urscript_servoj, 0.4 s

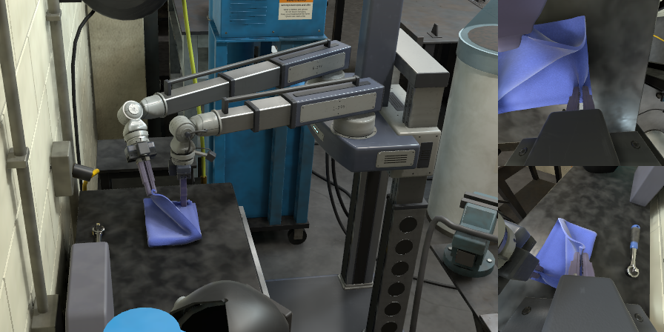R joints -29 185 220 45 -81 -82, 706 389 100, -20 69 -70, 96 29 1, 4. L joints 17 98 88 0 -90 -17, 611 340 27, 0 0 -100, 0 -100 0, 6. Torso joints 811. Camera 748 2061 1137, -16 -85 -50, -99 17 4
servoj([-0.5105, 0.185, 0.220, 0.7880, -1.4064, -1.4307]) # right
rq_move(243) # right
servoj([0.2898, 0.098, 0.088, -0.0058, -1.5703, -0.2937]) # left
rq_move(236) # left
set_torso([0.811])

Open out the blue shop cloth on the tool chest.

servoj([-0.5108, 0.185, 0.220, 0.7866, -1.4062, -1.4281]) # right
rq_move(255) # right
servoj([0.2898, 0.097, 0.087, -0.0062, -1.5683, -0.2943]) # left
rq_move(233) # left
set_torso([0.812])
